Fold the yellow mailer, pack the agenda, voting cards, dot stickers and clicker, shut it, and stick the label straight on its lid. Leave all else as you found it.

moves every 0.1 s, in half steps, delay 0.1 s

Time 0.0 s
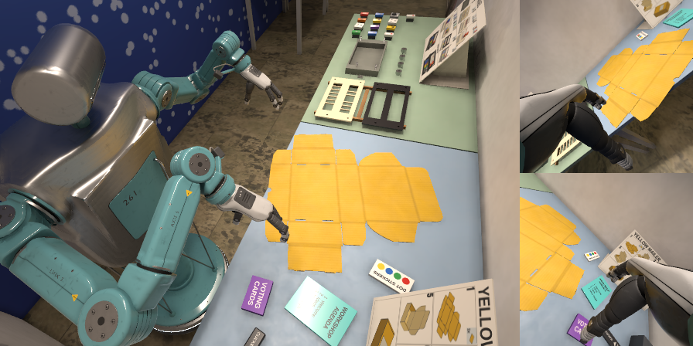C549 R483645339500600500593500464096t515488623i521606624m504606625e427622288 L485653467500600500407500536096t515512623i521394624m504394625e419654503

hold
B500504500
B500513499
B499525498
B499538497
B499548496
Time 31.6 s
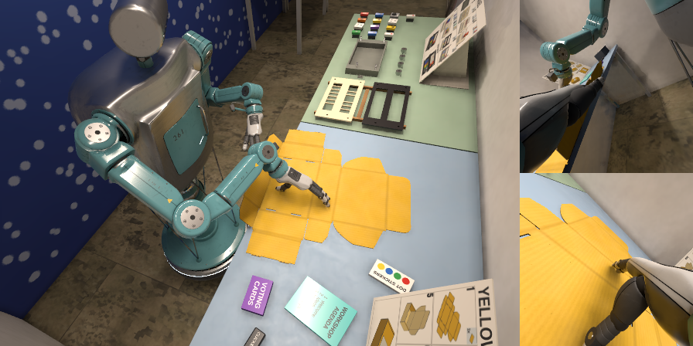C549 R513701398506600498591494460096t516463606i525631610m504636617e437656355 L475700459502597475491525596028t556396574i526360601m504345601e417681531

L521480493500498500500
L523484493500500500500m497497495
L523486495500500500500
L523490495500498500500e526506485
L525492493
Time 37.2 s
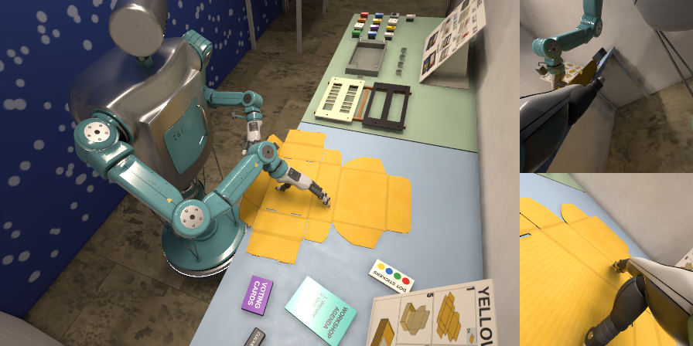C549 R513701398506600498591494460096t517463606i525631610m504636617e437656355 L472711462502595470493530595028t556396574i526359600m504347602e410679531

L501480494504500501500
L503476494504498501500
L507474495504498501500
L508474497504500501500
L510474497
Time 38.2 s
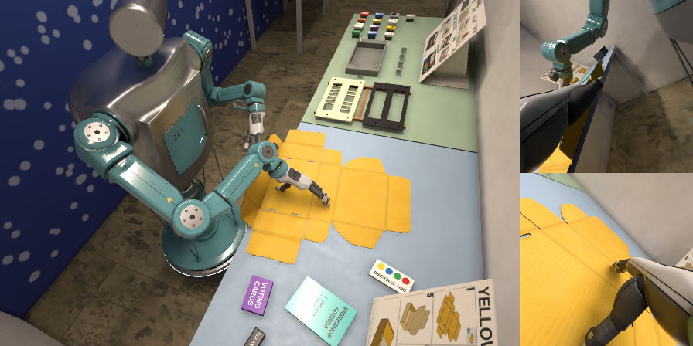C549 R512701398506600498591494460096t517463606i525631610m504636617e437656355 L477699459502597477493523597028t556396574i526359600m505347603e422682531

L523482493e536510486
L523484493502500500500m499499498
L525486493504500501500
L527488493m498497497
L527490491504498501500m497498497
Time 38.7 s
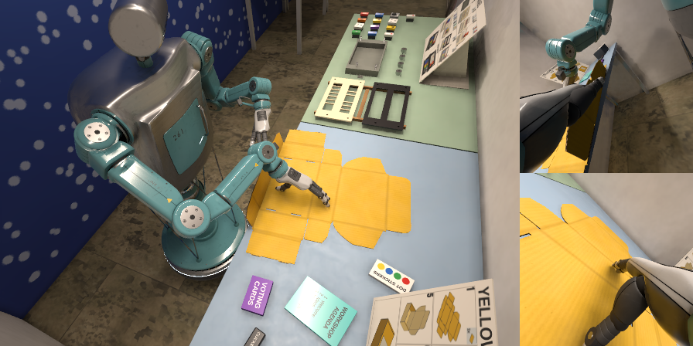C549 R512701398506600498591494460096t517463606i525631610m504636617e437656355 L483695458502598480493520598027t556396574i526359600m507348604e432684528

L528492489m496497496
L530496490504498501500m495497496
L530500490m495496495
L529504492504498501500m494496496
L529506494504498501500
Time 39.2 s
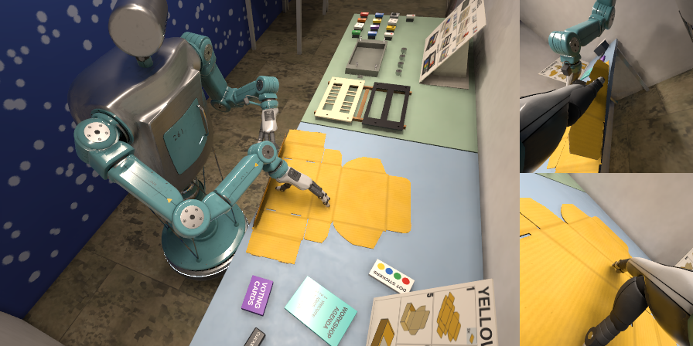C549 R512701398506600498591494460096t517463606i525631610m504636617e437656355 L489694456502599483494517598028t555396574i526359600m507347602e440684526

L529510494504498501500m493498498
L527512493
L521512495504496501500m492499498e512502485
L517510496m492499499
Lm492500500
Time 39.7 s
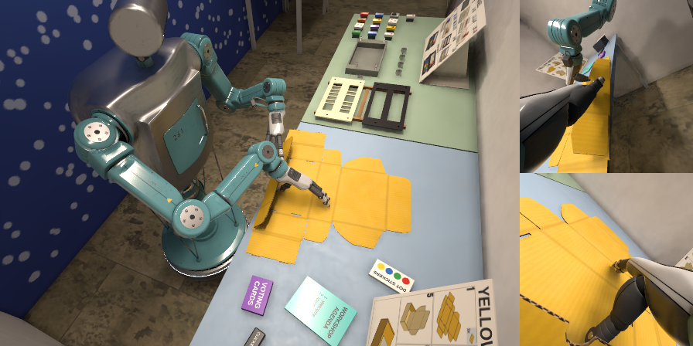C549 R512701398506600498591493460096t517463606i525631610m504636617e437656355 L495696454502599486494514599029t555396574i526359600m505345600e446684523

L506504499
Lm494500500
hold
hold
L496498499m495501501
L492494501500498502500m495502501
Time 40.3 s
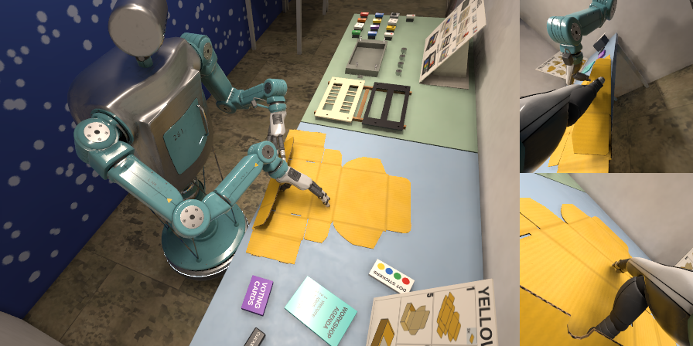C549 R512701398506600498591494460096t517463606i525631610m504636617e437656355 L496697454502599486494514599030t555396574i526359600m504344599e446685523

L483492504498498502500m496502501
L477492507496498501500m497502501
L473494509m498501499
L473498509498498502500m499501500
L471502508496498499500m500500497
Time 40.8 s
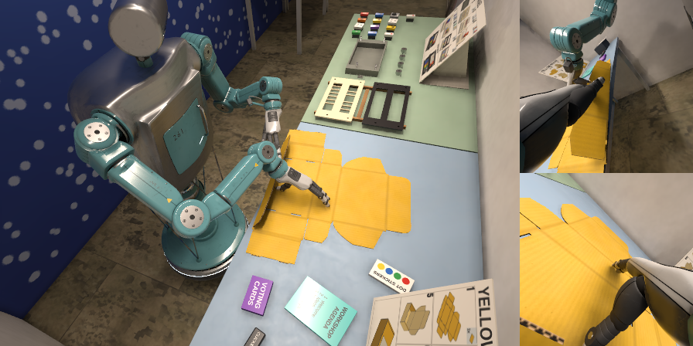C549 R512701398506600498591493460096t517463606i525631610m504636617e437656355 L490694455502599483493517598028t555396574i526359600m501348604e441685525

L471504508496498499500
L471506508m501499496e459500507
L473508509498500502500m501501498
L471510508496500501500m501499497
L471514508496500499500m501500499
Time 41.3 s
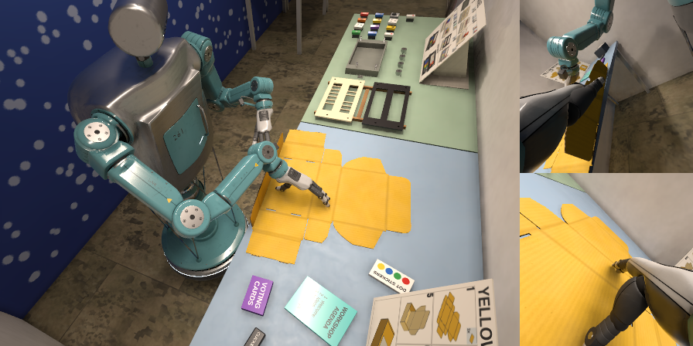C549 R512701398506600498591494460096t517463606i525631610m504635617e437656355 L483695457502598480493520598028t555396574i526359600m503348600e432684528

L473518509496500499500m501500501
L477520507496500499500m501500503
L483518506
L487514504498500500500m500501503
Lm500500501
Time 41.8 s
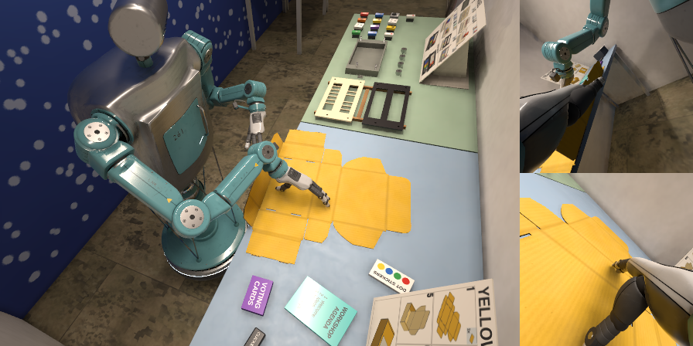C549 R512701398506600498591494460096t517463606i525631610m504636617e437656355 L477699459502597476493524597028t555396574i526359600m504347601e421682531

Lm500499500
hold
hold
Lt504503498
hold
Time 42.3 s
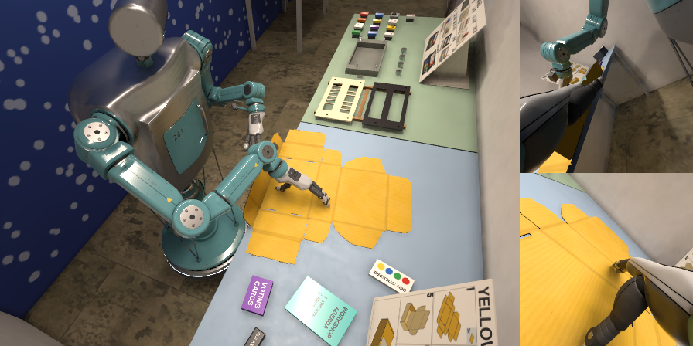C549 R512701398506600498591494460096t517463606i525631610m504635617e437656355 L476700460502597476493524597029t556396574i526359600m504346602e420681531

Lt507504499
Lt505505499
Lt503506499
Lt503506498
Lt507507498
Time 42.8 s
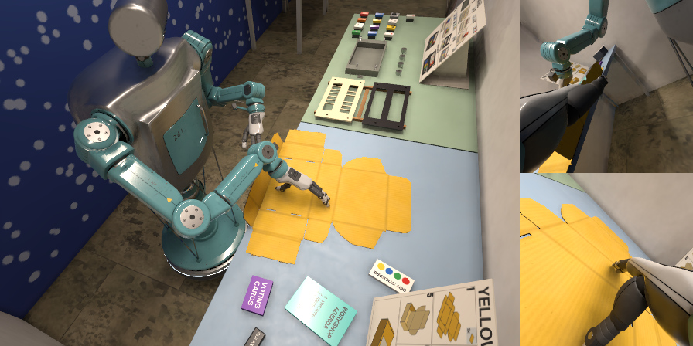C549 R512701398506600498591494460096t517463606i525631610m504635617e437656355 L476700460502597476493524597036t562403572i526359600m504346602e420681531

Lt512509498
Lt515510497
Lt515510497
Lt510507498
hold
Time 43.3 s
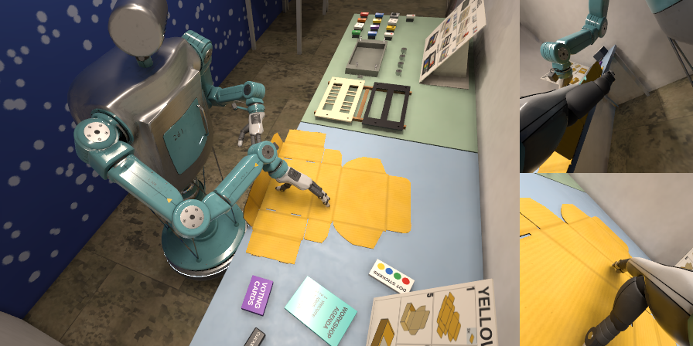C549 R512701398506600498591494460096t517463606i525631610m504635617e437656355 L476700460502597476493524597048t579415568i526358600m504346602e420681531

Lt497495502i500497497
Lt482483506
Lt474479505i500497497
Lt479484503
Lt488493502i500499499
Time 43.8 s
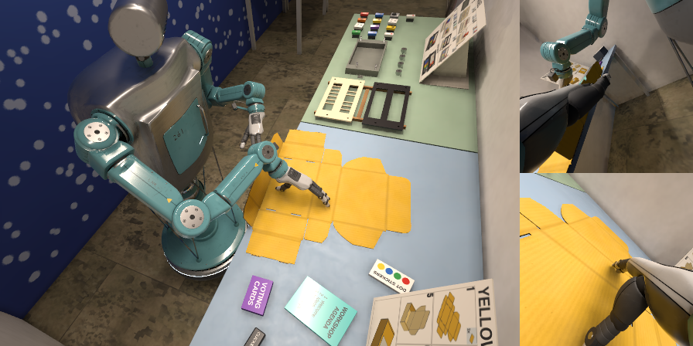C549 R512701398506600498591494460096t517463606i525631610m504635617e437656355 L476700460502597476493524597035t565401574i526356596m504346602e420681531

Lt495498501
Lt497499501
hold
hold
L508500517498502502500t501500500
L516500536496504501500e505492521
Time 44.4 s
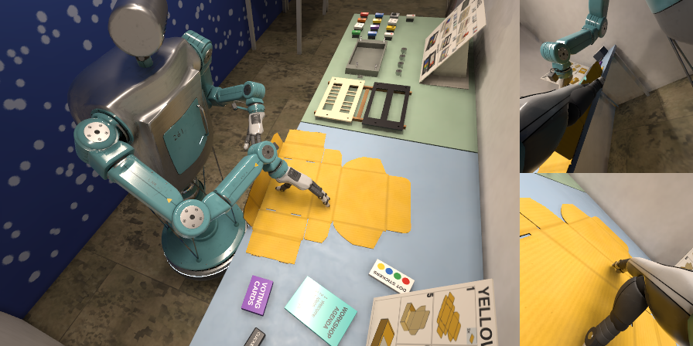C549 R512701398506600498591494460096t517463606i525631610m504635617e437656355 L476700460502597476493525597030t556396574i527355595m504346602e420681532

L525502558494508501500t499500500
L531504572492512499500t497499500
L536506581490512499500e518480536
L536506579492512501500t496499500
L543504574494512501500t501500500
